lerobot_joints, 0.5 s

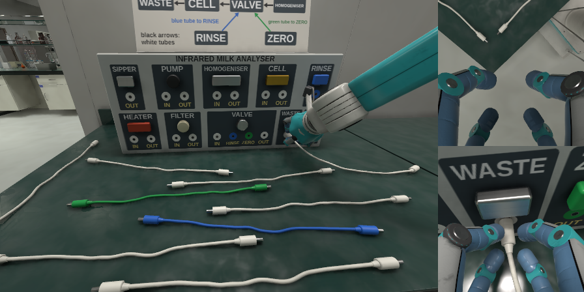R joints 87 46 -116 87 -161 46 75, 653 -269 62, 81 -8 -58, -48 -65 -59, 22, tips 0 -17 123, 17 0 123, 0 18 123, -18 0 123. L joints 95 87 -60 125 -60 101 -26, 330 299 341, 0 0 -100, 0 -100 0, 40, tips 0 27 123, 27 0 123, 0 -27 123, -27 0 123. Torso joints 426. Base. Head -5 26. Camera 169 -7 270, 90 -7 -44, -8 -100 0
{"right_j1.pos": 86.6, "right_j2.pos": 46.0, "right_j3.pos": -116.3, "right_j4.pos": 87.5, "right_j5.pos": -161.1, "right_j6.pos": 46.0, "right_j7.pos": 75.2, "right_grip.pos": 18, "right_thumb_x.pos": 0.0, "right_thumb_y.pos": -17.4, "right_thumb_z.pos": 122.9, "right_index_x.pos": 17.3, "right_index_y.pos": 0.0, "right_index_z.pos": 123.0, "right_middle_x.pos": 0.0, "right_middle_y.pos": 18.1, "right_middle_z.pos": 123.2, "right_ring_x.pos": -18.2, "right_ring_y.pos": 0.0, "right_ring_z.pos": 123.2, "left_j1.pos": 94.7, "left_j2.pos": 86.5, "left_j3.pos": -60.0, "left_j4.pos": 124.7, "left_j5.pos": -60.4, "left_j6.pos": 100.6, "left_j7.pos": -26.3, "left_grip.pos": 32, "left_thumb_x.pos": 0.0, "left_thumb_y.pos": 27.0, "left_thumb_z.pos": 123.0, "left_index_x.pos": 26.5, "left_index_y.pos": 0.0, "left_index_z.pos": 122.8, "left_middle_x.pos": 0.0, "left_middle_y.pos": -26.5, "left_middle_z.pos": 122.8, "left_ring_x.pos": -26.5, "left_ring_y.pos": 0.0, "left_ring_z.pos": 122.8, "t1.pos": 425.9, "forward.pos": 0.0, "left.pos": 0.0, "turn_left.pos": 0.0, "pan.pos": -4.5, "tilt.pos": 25.9}

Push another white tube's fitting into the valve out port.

{"right_j1.pos": 88.7, "right_j2.pos": 48.9, "right_j3.pos": -116.0, "right_j4.pos": 92.9, "right_j5.pos": -160.3, "right_j6.pos": 48.4, "right_j7.pos": 74.5, "right_grip.pos": 18, "right_thumb_x.pos": 0.0, "right_thumb_y.pos": -17.4, "right_thumb_z.pos": 123.3, "right_index_x.pos": 17.8, "right_index_y.pos": 0.0, "right_index_z.pos": 123.4, "right_middle_x.pos": 0.0, "right_middle_y.pos": 17.7, "right_middle_z.pos": 123.0, "right_ring_x.pos": -17.4, "right_ring_y.pos": 0.0, "right_ring_z.pos": 123.3, "left_j1.pos": 94.7, "left_j2.pos": 86.5, "left_j3.pos": -60.0, "left_j4.pos": 124.7, "left_j5.pos": -60.5, "left_j6.pos": 100.6, "left_j7.pos": -26.3, "left_grip.pos": 32, "left_thumb_x.pos": 0.0, "left_thumb_y.pos": 27.2, "left_thumb_z.pos": 123.0, "left_index_x.pos": 26.8, "left_index_y.pos": 0.0, "left_index_z.pos": 122.9, "left_middle_x.pos": 0.0, "left_middle_y.pos": -26.8, "left_middle_z.pos": 122.9, "left_ring_x.pos": -26.8, "left_ring_y.pos": 0.0, "left_ring_z.pos": 122.9, "t1.pos": 425.9, "forward.pos": 0.0, "left.pos": 0.0, "turn_left.pos": 0.0, "pan.pos": -4.6, "tilt.pos": 25.8}
